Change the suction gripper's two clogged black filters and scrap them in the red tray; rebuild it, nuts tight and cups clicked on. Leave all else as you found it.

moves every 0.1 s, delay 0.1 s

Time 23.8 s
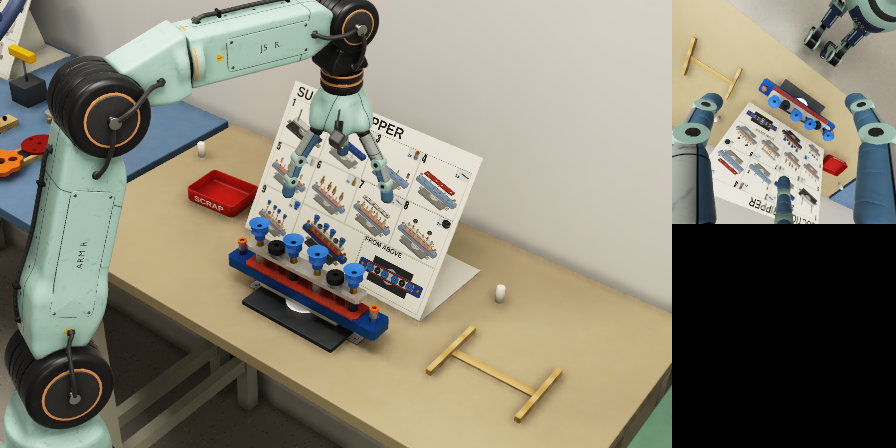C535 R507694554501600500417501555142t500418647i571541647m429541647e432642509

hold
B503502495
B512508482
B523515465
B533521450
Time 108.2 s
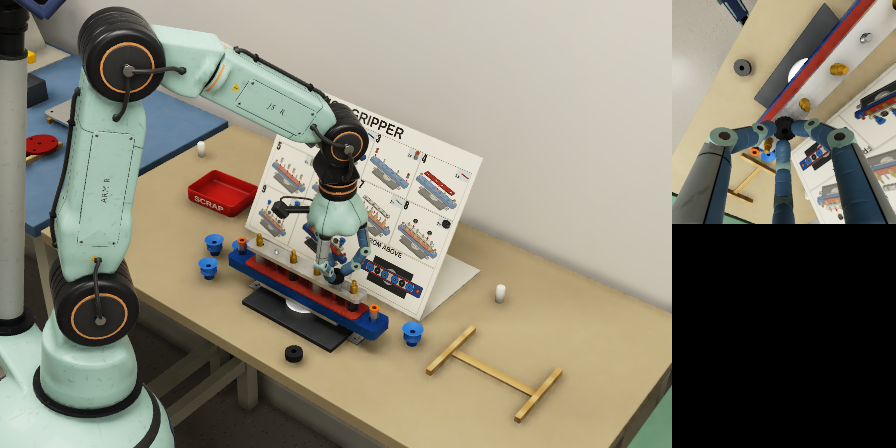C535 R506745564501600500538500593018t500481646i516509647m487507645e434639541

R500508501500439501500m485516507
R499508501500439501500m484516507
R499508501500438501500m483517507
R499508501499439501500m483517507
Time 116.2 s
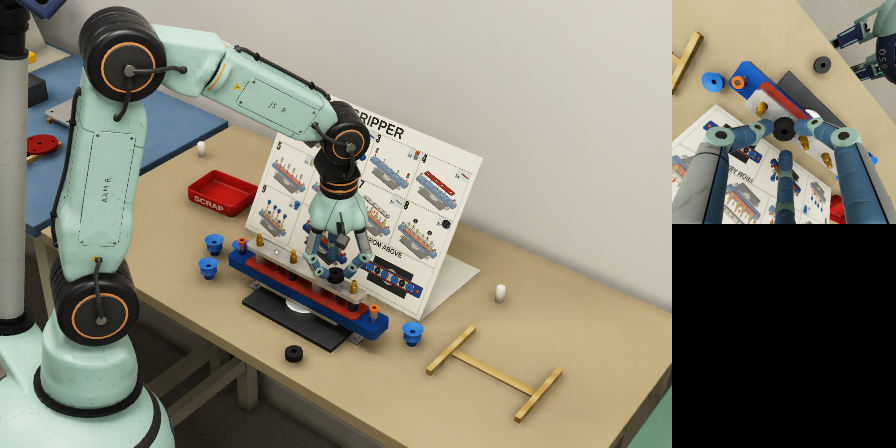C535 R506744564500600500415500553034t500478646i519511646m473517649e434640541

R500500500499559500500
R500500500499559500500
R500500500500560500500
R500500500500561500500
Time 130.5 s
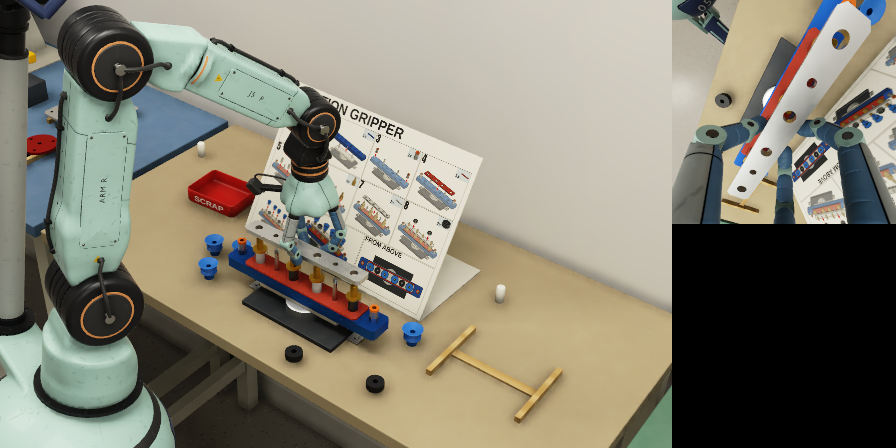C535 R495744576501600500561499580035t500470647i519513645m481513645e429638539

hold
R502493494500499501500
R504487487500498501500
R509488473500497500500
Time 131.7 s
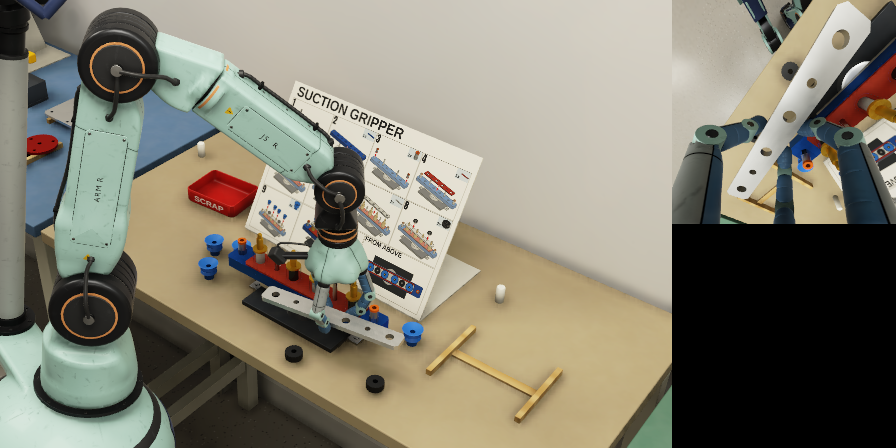C535 R506753541500600501547499588035t500469647i520513645m480513645e434639540

R502547494
R500538499
R499527500
R499513500
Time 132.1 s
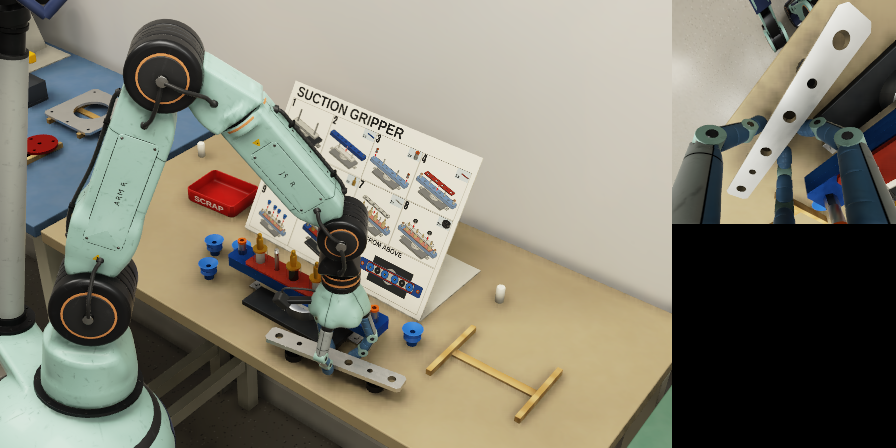C535 R506772538500600500546500589036t500469647i520513645m480512645e449644541

hold
hold
R500502500t500509497i499496499m500496499
Rt500503499i500498500m500498500
Rt500499500i501501500m499501500
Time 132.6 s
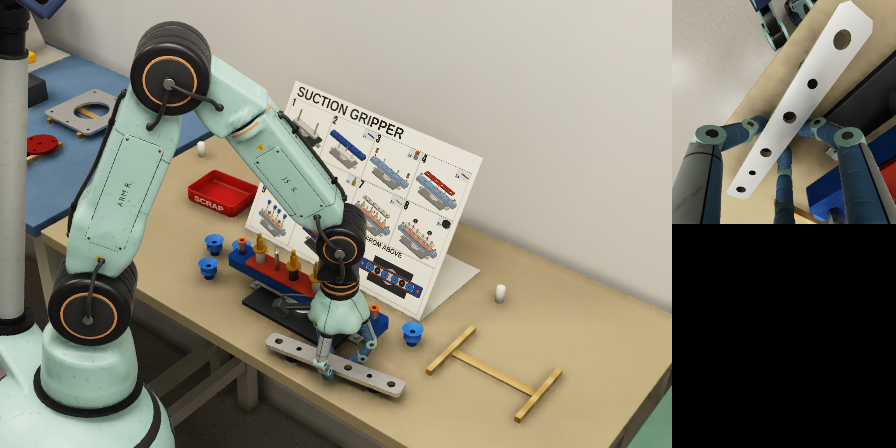C535 R506772538500600500546500589035t500469647i519513645m480513645e450644541

Rt500497500i503501500m497501500
Rt500495500i505502500m495502500
Rt500493500i511504501m490504501
Rt500497500
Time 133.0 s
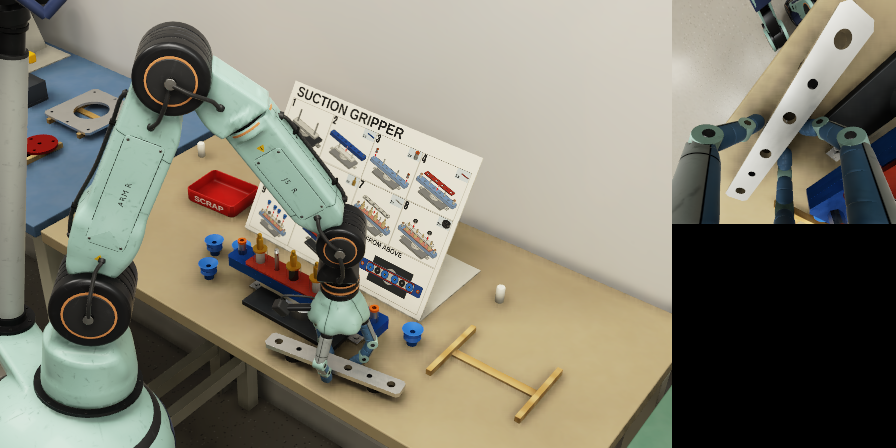C535 R506773538500600500546500589043t500465647i522515645m477514645e450644541

Ri507503501m494503501
Rt500502500
hold
hold
R500488500m499500501
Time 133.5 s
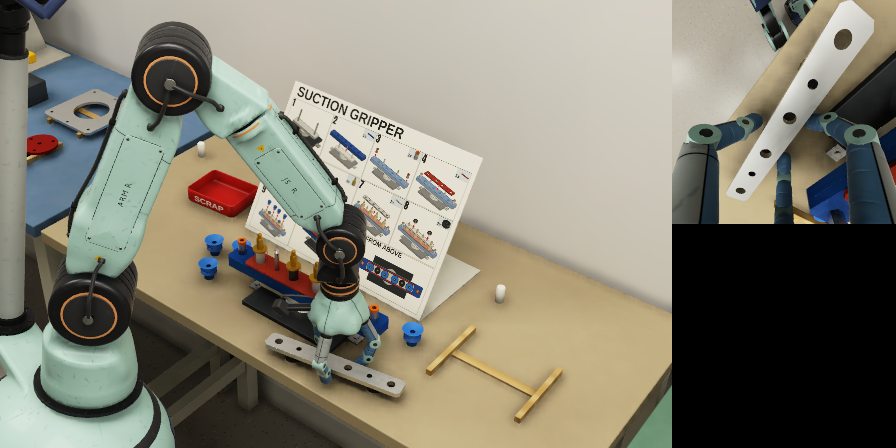C535 R506773538500600500546500589055t500464647i531518646m470518646e450644541

R500476501t500505500i496497501m504498501
R500465504500496500500i492495501m508495501
R502458508500491500500t500505500i496498500m504498500
R505455515500482500500t500505500i495497500m505497500
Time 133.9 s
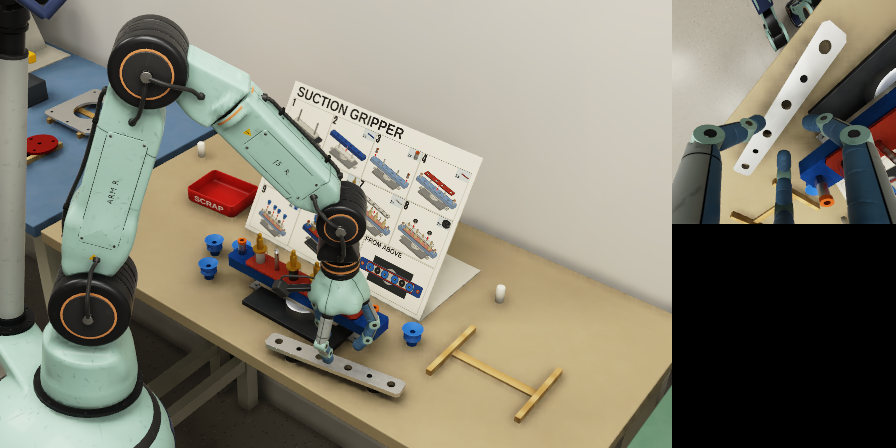C535 R507759540500600500540500592044t500469647i526515647m475515647e440641540

R508457522500472500500t500501499i498499499m502499499
R509464528500465501500t500504499i493496498m507496498
R510473530500463501500t500501500i499500500m501500500
R510488527501467500500t500504500i496498499m504498499
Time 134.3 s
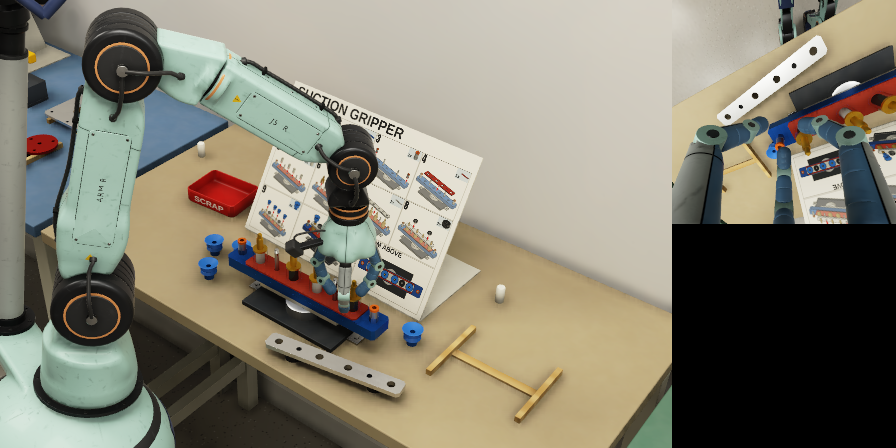C535 R511743551500600499493501600035t500473646i521512646m479512646e435640540

R508503522501473500500t500506498i493496497m507496497
R505519515501481500500t500501500i499499500m501499500
R503530509501488500500i503501502m497502502
R502530504500495500500i505503502m495503502
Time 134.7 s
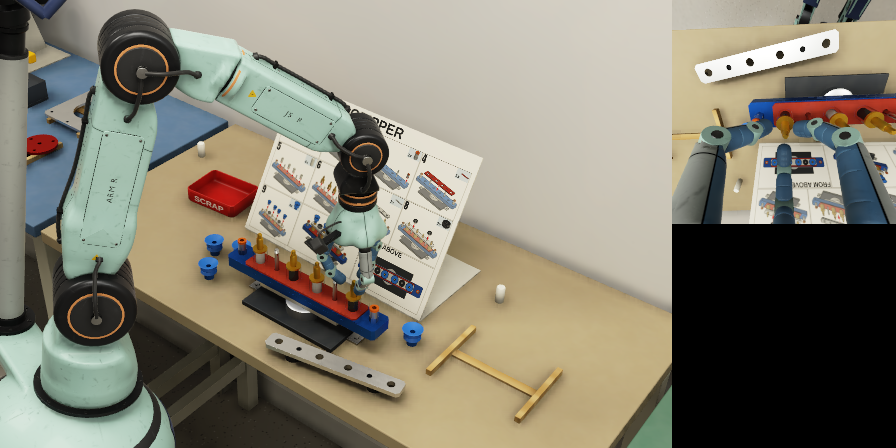C535 R513747558500600500464500593028t500476645i518511645m482511645e439641542

R500524502t500503501i498499501m502498501
R500513500m504497500
Rt500504500
Rt500505500i496497500m504498500
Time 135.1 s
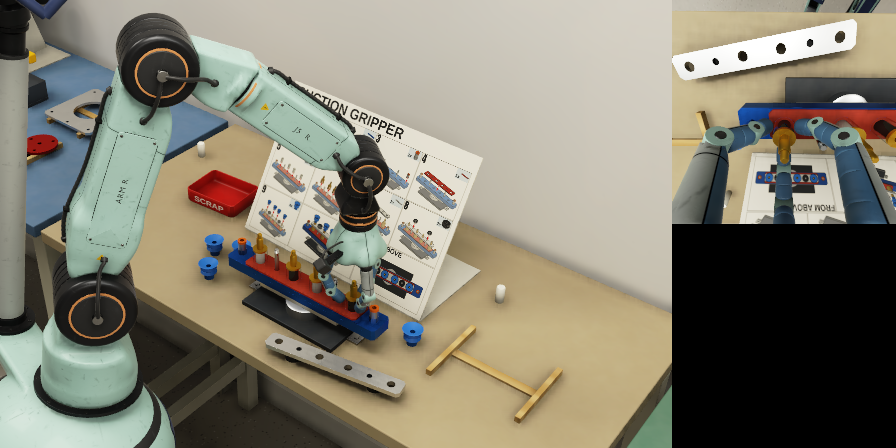C535 R513756559500600500462500592027t500478647i519511647m482510647e444643543

Rt500502499i498499499m502499499
R500500500t500505498i494497497m506497497
Rt500507497i490495495m510495495
Rt500507497i490494495m510494495
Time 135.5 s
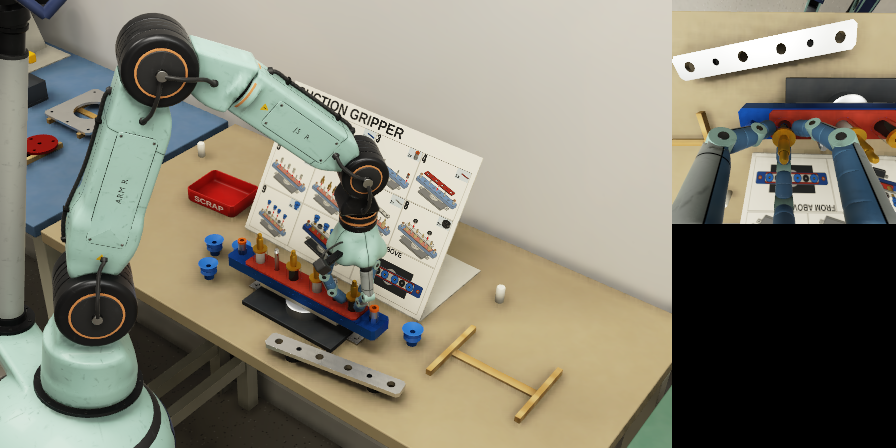C535 R513756559500600500462500592021t500481646i516509646m484509646e444643543

hold
Rm509495496
hold
hold
R500488500
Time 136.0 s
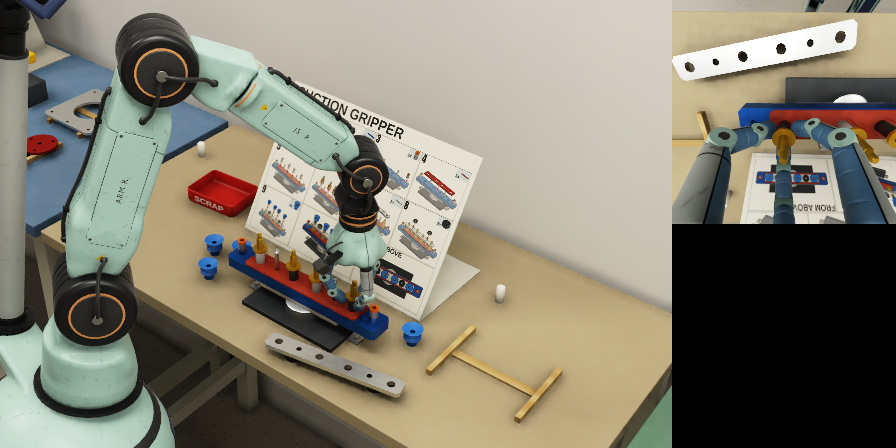C535 R513756559500600500462500592020t500481646i516509646m485508646e444643543

R500474500
R502465497
R505463494
R511475488
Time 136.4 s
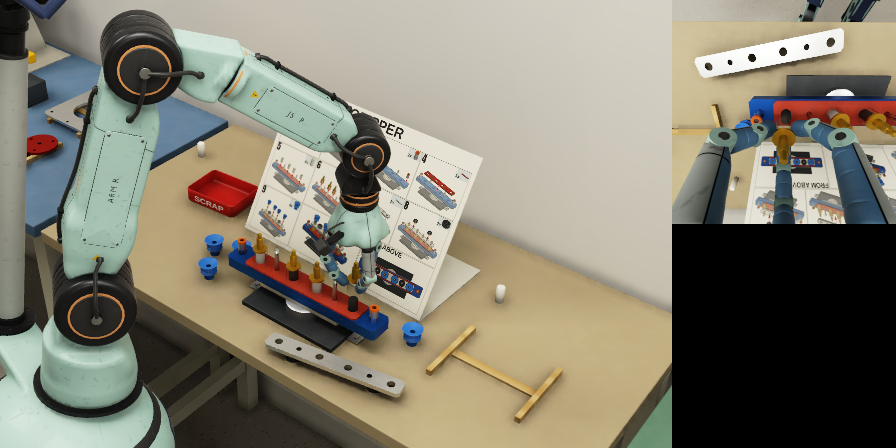C535 R514744558500600500462500592020t500481646i516509646m485508646e440641542

R517491482
R523510477
R527525473
R526537474
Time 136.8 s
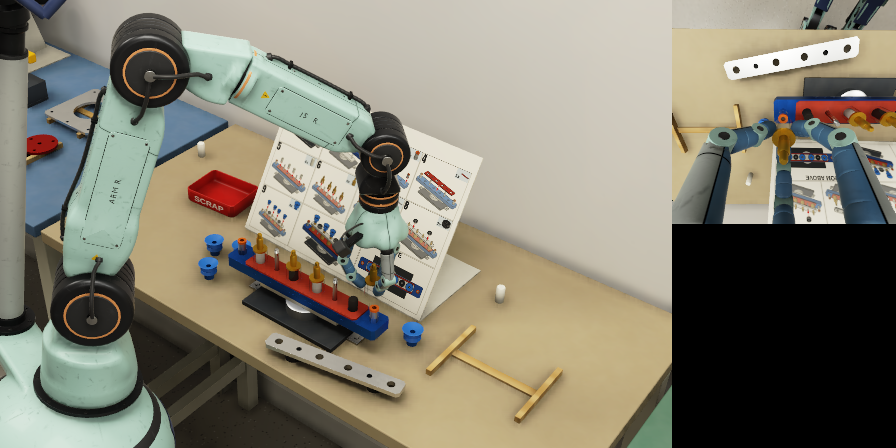C535 R522743549500600500462500592020t500481646i516509646m485508646e443642542

R522543477
R517547482
R512548487
R507539493
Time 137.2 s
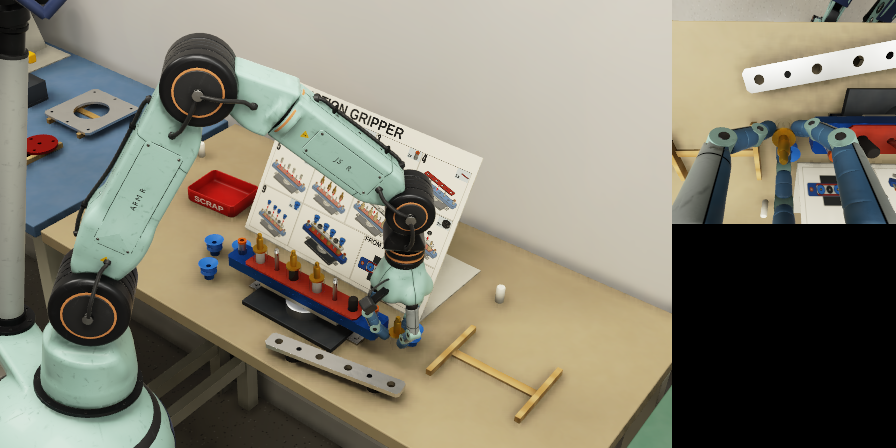C535 R531762540499600500462500592020t500481646i516509646m485508646e459648541

R503528497
R500515499
hold
hold
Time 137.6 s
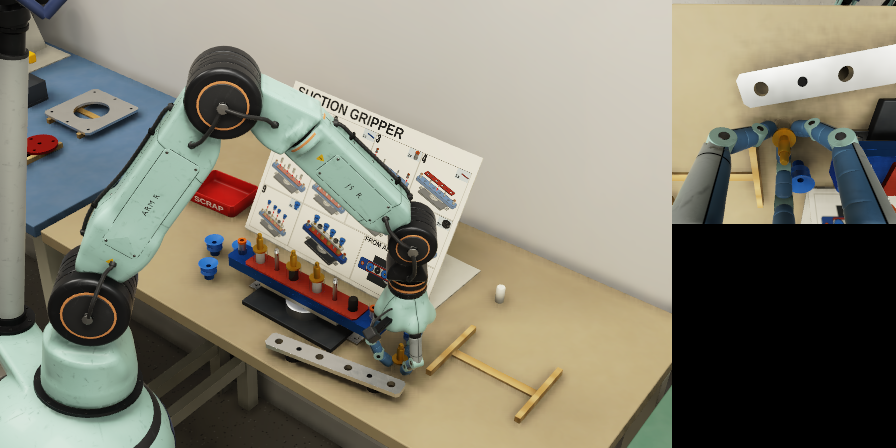C535 R532772538500600500462500592020t500482646i516509646m485508646e466653541

hold
Rt500503499i495497498m504498498
Rt500501500i499500500m501500500
Rt500498500i502501500m498501500
Rt500496500i504502500m497502500
hold
Rm498501500
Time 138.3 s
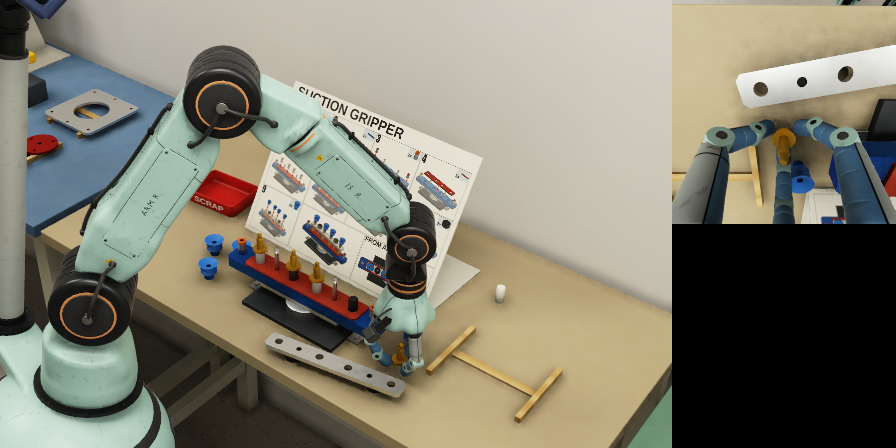C535 R532772539500600500462500592027t500478646i519510646m482510646e466653541

Rt500499500i502501500m497502500
Rt500498500i501501500
Rm498502501
Rt500499501i501501501
Rt500499501m499501501
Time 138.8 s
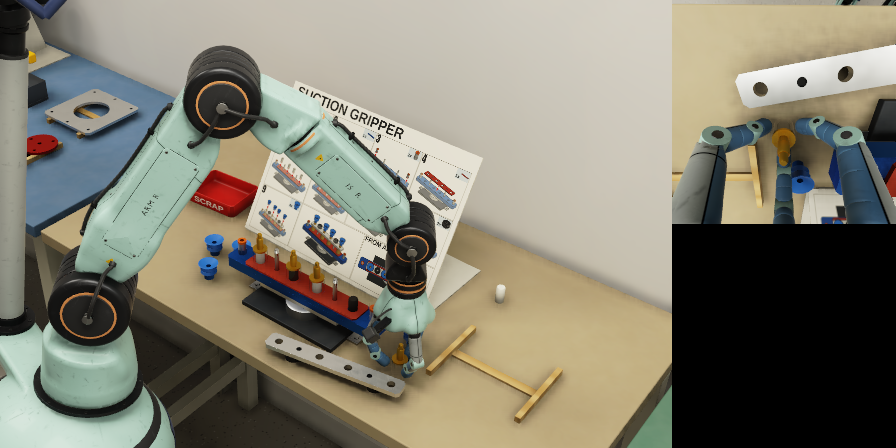C535 R532772539500600500462500592034t500475647i522512647m479513647e466653541

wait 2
R500488500
R500475501t500502500i499500500m501499500
R497464503t500505499i494497498m506496498
R494457506t500504500i497498500m503498500
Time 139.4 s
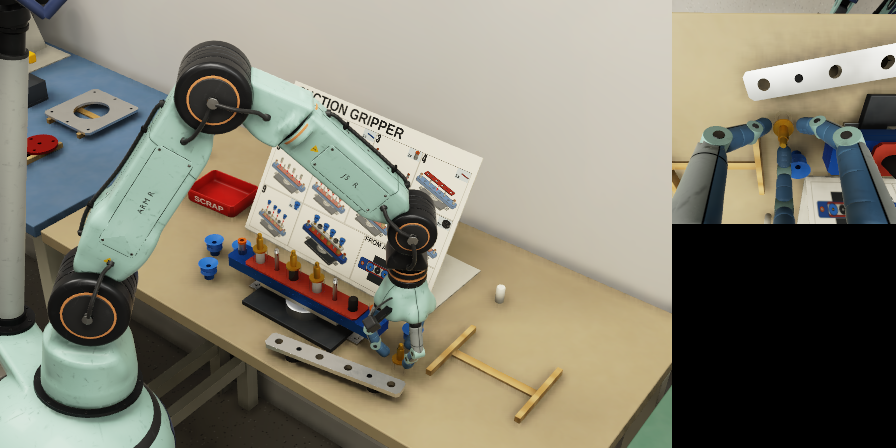C535 R532765539500600500462500592033t500476647i521512647m479512647e463651541

R487460513t500505498i493496497m506496497
R480469521t500499500i501500500m499500500
R473484528t500499501i501501501m499501501
R469496533t500499501
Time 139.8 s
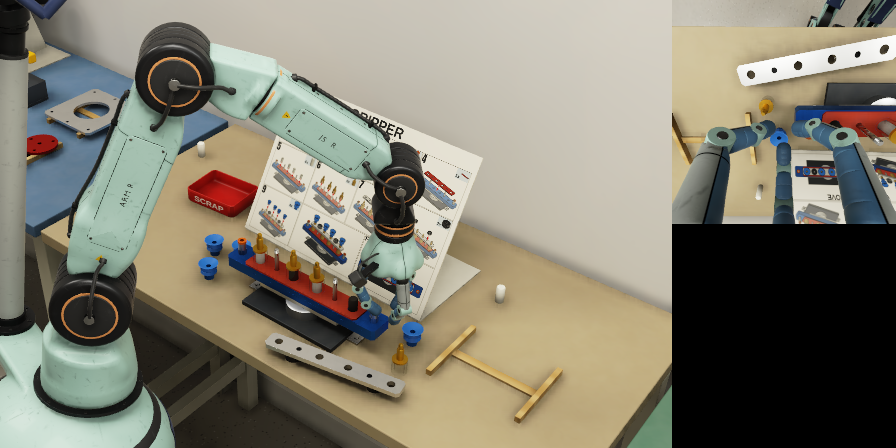C535 R525749546501600500462501592023t500480646i517509645m483509645e451645541

R471508531m499501501
R477517524
R487520514
R495518505
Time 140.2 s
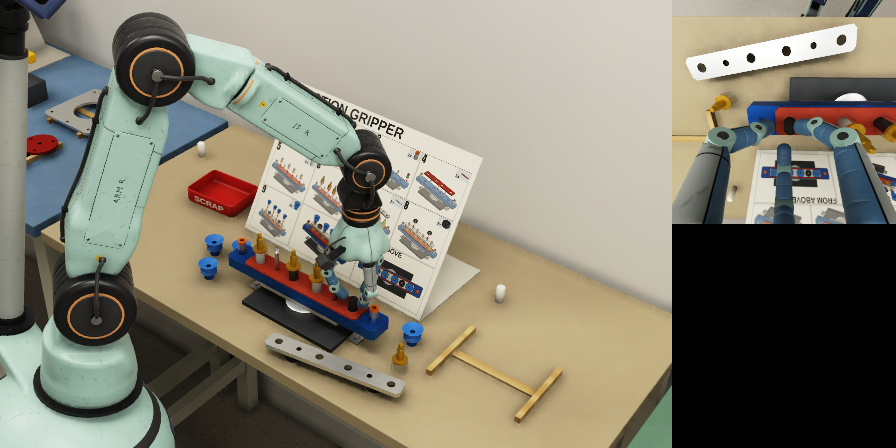C535 R514755558500600499462501592027t500479647i519511647m482511647e444642543

R499512501
hold
hold
Rt500505500i495497500m505497500
hold
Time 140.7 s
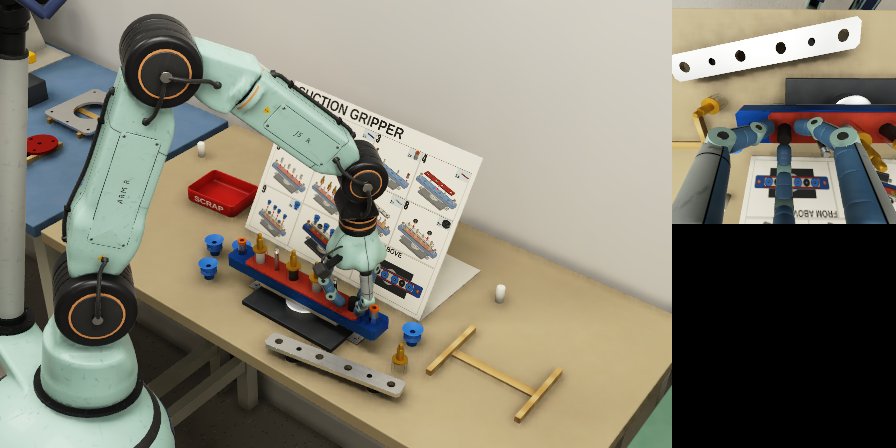C535 R513758559500600500462500592027t500479647i519511647m482511647e445643544

Rt500505500i495497500
Rt500505500i495497500m505497500
Rt500503499i496498498m504498498
Rt500507497i490494495m509495495
